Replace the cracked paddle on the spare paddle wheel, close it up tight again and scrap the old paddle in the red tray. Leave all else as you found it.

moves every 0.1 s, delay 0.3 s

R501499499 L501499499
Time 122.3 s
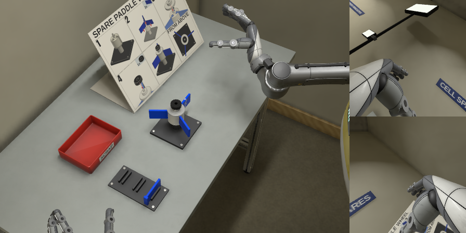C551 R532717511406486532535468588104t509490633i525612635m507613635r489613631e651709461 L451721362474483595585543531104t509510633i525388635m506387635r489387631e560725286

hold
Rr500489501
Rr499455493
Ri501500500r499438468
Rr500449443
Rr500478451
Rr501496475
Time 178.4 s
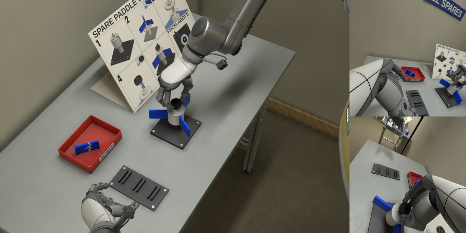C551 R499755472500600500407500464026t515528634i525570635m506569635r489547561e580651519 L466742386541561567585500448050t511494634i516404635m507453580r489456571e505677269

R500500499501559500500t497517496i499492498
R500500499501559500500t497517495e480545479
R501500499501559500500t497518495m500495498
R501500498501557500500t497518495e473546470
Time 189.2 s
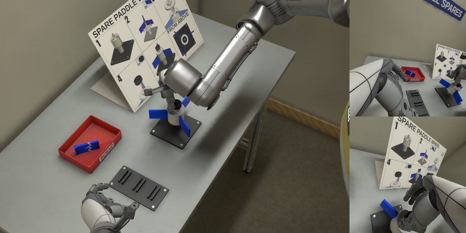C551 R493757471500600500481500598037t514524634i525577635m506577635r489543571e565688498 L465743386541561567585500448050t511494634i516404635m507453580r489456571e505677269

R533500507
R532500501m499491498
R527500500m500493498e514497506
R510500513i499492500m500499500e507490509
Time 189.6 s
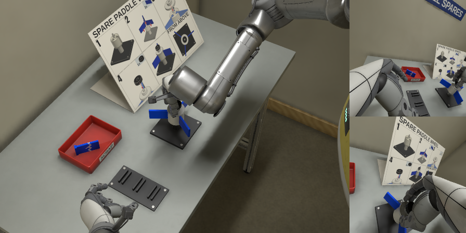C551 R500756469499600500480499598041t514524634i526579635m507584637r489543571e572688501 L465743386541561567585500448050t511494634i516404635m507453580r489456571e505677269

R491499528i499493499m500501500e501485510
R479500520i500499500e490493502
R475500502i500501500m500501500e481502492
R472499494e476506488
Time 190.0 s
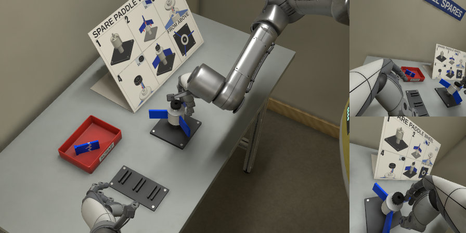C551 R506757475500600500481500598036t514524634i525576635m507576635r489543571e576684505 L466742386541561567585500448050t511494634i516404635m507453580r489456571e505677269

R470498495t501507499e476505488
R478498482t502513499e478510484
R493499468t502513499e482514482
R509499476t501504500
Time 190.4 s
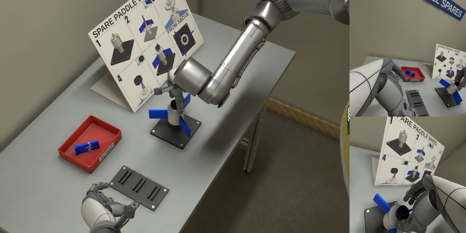C551 R495757475500600500480500598045t513515635i525577635m507577635r489543571e569685502 L466742386541561567585500448050t511494634i516404635m507453580r489456571e505677269

R520498496t500499500
R527498507
R533500507t500498500
R533501502m498492498
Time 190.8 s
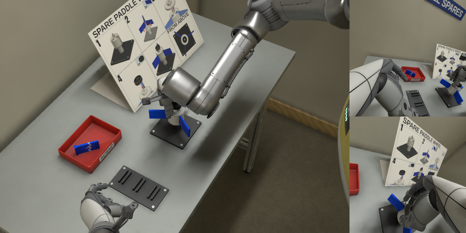C551 R495756467499600500480500598036t515526634i525577635m508581636r489543571e567688499 L465743386541561567585500448050t511494634i516404635m507453580r489456571e505677269

R529501501m499492498e515498506
R512500513i498491499m500498500e508491509
R492499527i499493499m500501500e501486510
R480499514i500499500m500502501e489495500
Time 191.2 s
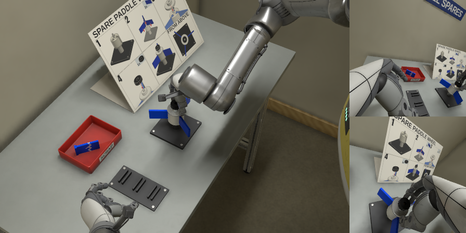C551 R507757470499600500480500598038t514525634i526581636m507576635r489543571e575687503 L466742387541561567585500448050t511494634i516404635m507453580r489456571e505677269

R478499491500499500500i500501500e480505490
R486499483500489500500e487501495
R494498491501477500500e500487508
R501498498501462501500e514472521
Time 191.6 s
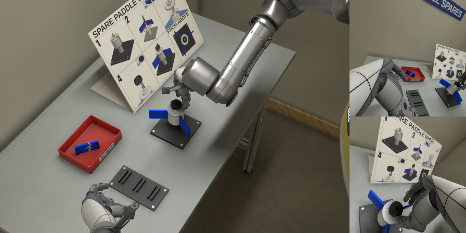C551 R501757474500600500480500598038t514522634i525576635m507578635r489543571e573685503 L465743387541561567585500448050t511494634i516404635m507453580r489456571e505677269

R503499500500452501500
R504499500499455500500
R503499500499465500500
R502499499499480500500
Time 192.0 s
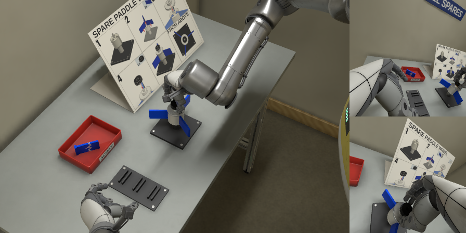C551 R499757472500600501445499584037t514524634i525577635m507578636r489543571e576676509 L465743386541561567585500448050t511494634i516404635m507453580r489456571e505677269

hold
hold
hold
hold
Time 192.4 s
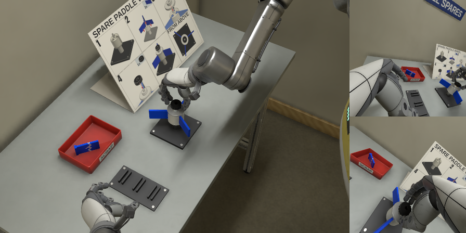C551 R500757472500600501416500554036t514524634i525577635m507578636r489543571e580669514 L466742387541561567585500448050t511494634i516404635m507453580r489456571e505677269

hold
R500499499500500501500t500503500i500497500m500496499
R500498499t501504500i500496500m500494499
Rt501504500i500496500m500495500
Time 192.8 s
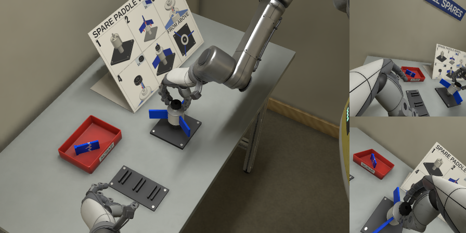C551 R500757472500600500416500554036t514524634i525577635m507578636r489543571e581669514 L466742386541561567585500448050t511494634i516404635m507453580r489456571e505677269

Rt500499500i500496500m500496500
Ri500496500m500496500
Rt500501500i501500500m501500500
Rt501515497i499495498m500494498r500500499
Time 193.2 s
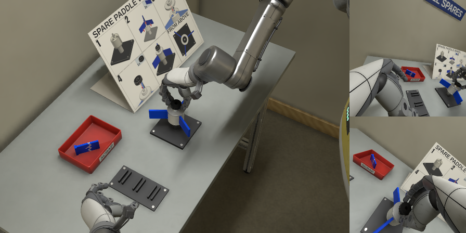C551 R500757472499600500416499554030t515526634i525572635m507572635r489543571e581669514 L466742386541561567585500448050t511494634i516404635m507453580r489456571e505677269

R501499498500502500500t503529492i498488496m499488495r500500497
R501499498500509500500t504536486i498483494m499483492e493505497
R501499499500518500500t503534487r500500497
R500499499500530500500t503534486i498482494m500482492r500500497
R500499499500539500500t503534487m499483493r500500497e481530480
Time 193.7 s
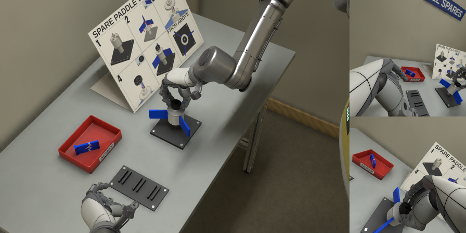C551 R500757472499600500419500558025t515529634i526571635m506570635r489543569e580670513 L466742387541561567585500448050t511494634i516404635m507453580r489456571e505677269

R500499499500544500500t503535486r500500497
R500499499500544500500t503535486i496484495r500501497
R501499499501537499500t504535486r500501497
R501499499501528499500t504536486e484519481
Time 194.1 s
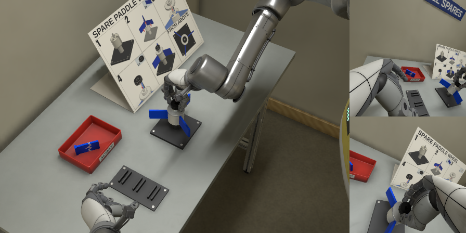C551 R500757472499600499455500589024t515529634i527569634m507570635r489543565e574680507 L466742386541561567585500448050t511494634i516404635m507453580r489456571e505677269

R501499499501516499500t504535486r500501498
Rt504535486m499482492
Rt504535486r500501499
Rt504536486r500502499
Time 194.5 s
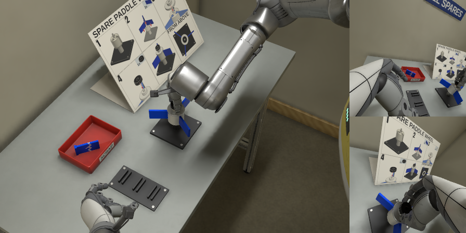C551 R500757472499600500493500600024t515529634i527569635m507570635r489545562e570688500 L465743386541561567585500448050t511494634i516404635m507453580r489456571e505677269

Rt504535486
Rt504535486
Rt501519495i498492498m500491497
Rt500500501i500499500m500499500r500499500
Rt500499500i500501500m499500500
Rm499500500
Rt500500499i499501499m500500499
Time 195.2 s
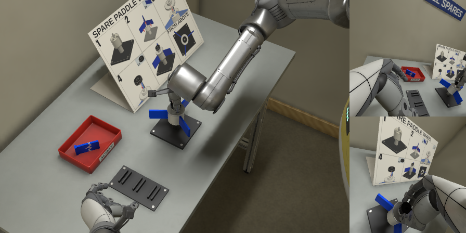C551 R500757472500600500493500600025t515528634i528569635m507571635r489547560e570688500 L465742386541561567585500448050t511494634i516404635m507453580r489456571e505677269

Ri500501500m500501500
R501497499t499496499i500505500m500505499r500500501
R501493499t499493500i499509501m500509500r500498505
R501487501t499492500i498512500m500510500r500499506
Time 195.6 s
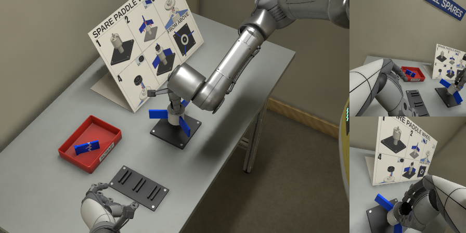C551 R500757472500600500494500600030t515526634i528572635m507573635r489546560e569689500 L466742386541561567585500448050t511494634i516404635m507453580r489456571e505677269

R501481504499500501500t499492500i499511500m500510500r500499506
R502476512496500501500t499491500i499510500m500510500r500499506
R505475523492500501500t498490500i500510500m500510500
R507477536488500501500t498490500i500510500m500510500e526466528
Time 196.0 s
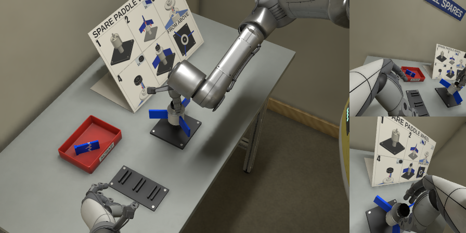C551 R500752472499600500494500600050t513518634i526584635m507584635r489545566e570687501 L465743386541561567585500448050t511494634i516404635m507453580r489456571e505677269

R508480548484500502500t499492500i500508500m500508500r500500501e535456532
R509481556481501503500r500500501e540450531
R510482559480500503500
R509483556481500503500
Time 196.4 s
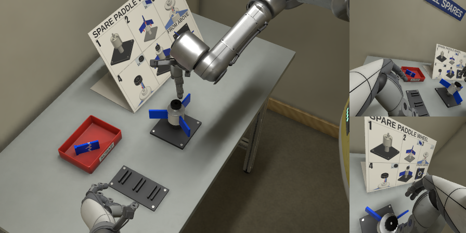C551 R502743488497598481494519598077t511505634i526598635m507598635r489543571e581674512 L466742386541561567585500448050t511494634i516404635m507453580r489456571e505677269

R508485550483500503500
R506487539487500503500
R504490527491500502500
R503494515
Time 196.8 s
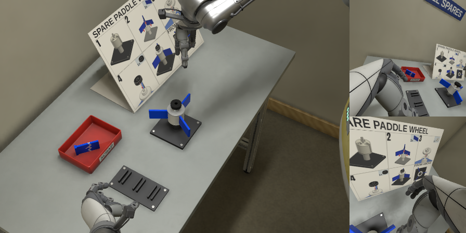C551 R505737507494591458493541591079t511503634i526598635m507599635r489543571e595656520 L466742387541561567585500448050t511494634i516404635m507453580r489456571e505677269

R502497506
R502499501500500500500
hold
R501499499
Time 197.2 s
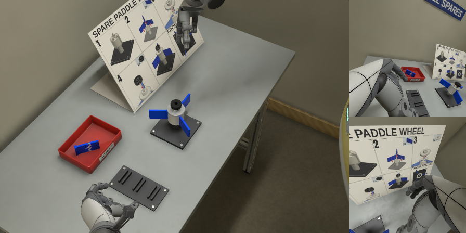C551 R506735514493587451493549587079t511503634i526598635m507599635r489543571e598650521 L465742387541561567585500448050t511494634i516404635m507453580r489456571e505677269

hold
hold
hold
R502498498
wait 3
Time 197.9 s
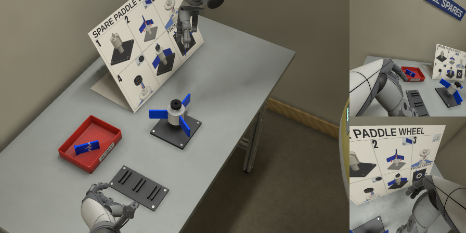C551 R506735514493587450493549587079t511503634i526598635m507599635r489543571e598650521 L465743387541561567585500448050t511494634i516404635m507453580r489456571e505677269

hold
hold
hold
hold
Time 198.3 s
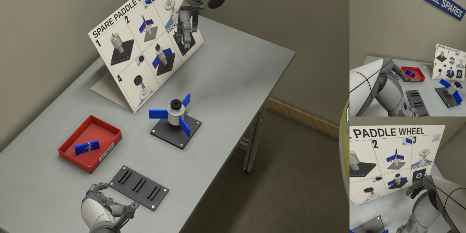C551 R506735514493587450493549587079t511503634i526598635m507599635r489543571e598650521 L466742387541561567585500448050t511494634i516404635m507453580r489456571e505677269

hold
hold
hold
hold
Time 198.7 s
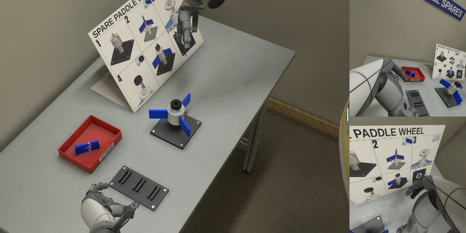C551 R506735514493587450493549587079t511503634i526598635m507599635r489543571e598650521 L466742387541561567585500448050t511494634i516404635m507453580r489456571e505677269

done
